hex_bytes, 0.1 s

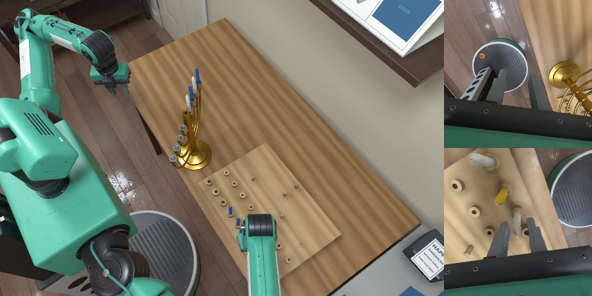R 72 1059 221, 0 100 0, -96 0 -29, 28. L -373 864 688, 0 100 0, 100 0 4, 34. Base. Camera 1146, -3 88 48, 100 3 0

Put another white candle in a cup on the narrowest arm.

80080180C800800800BF2800800800800800800B1A800800800
